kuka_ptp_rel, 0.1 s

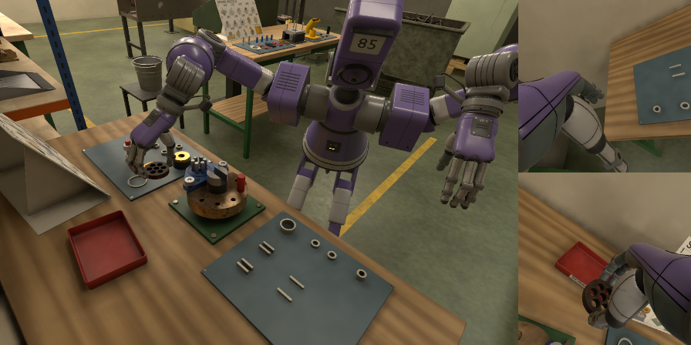R joints -3 126 43 90 88 -68 57, 594 -376 165, 0 0 -100, 89 -46 0, 52, tips 15 13 125, 24 79 126, 6 80 126, -10 43 56. L joints 21 129 42 109 109 -69 44, 486 240 257, 0 0 -100, -100 0 0, 96, tips 15 12 123, 21 -106 124, 4 -106 125, -13 -107 122. Torso joints 318. Base. Camera 1067 22 604, -77 -23 -60, -34 94 8

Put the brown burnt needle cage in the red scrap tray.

R: PTP_REL {A1 0.29, A2 -0.23, A3 -0.04, A4 0.35, A5 -0.11, A6 -0.14, A7 0.10}
R: GRIP(36.6)
L: PTP_REL {A1 0.28, A2 -0.13, A3 0.01, A4 0.25, A5 0.00, A6 -0.14, A7 0.12}
SET_base({forward 13.1, left 0.0, turn_left 0.01})
